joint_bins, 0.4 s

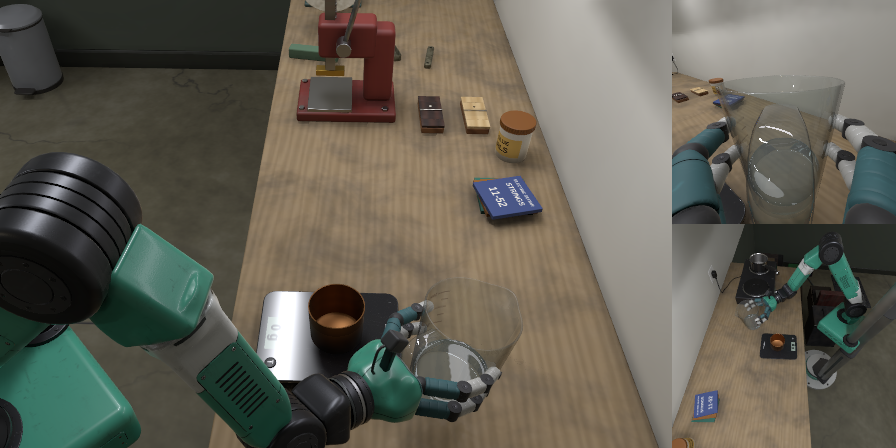R joints -39 35 121 132 60 -72, 417 500 155, 16 96 -23, 99 -16 0, 104, tips 18 -62 148, 18 58 147, -18 56 147, -18 -59 147. Torso joints 768. Camera 636 90 799, -52 50 -69, 69 73 0

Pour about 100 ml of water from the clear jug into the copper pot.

133 112 144 106 120 134 182 128 128 128 128 128 128 128 128 128 128 128 128 128
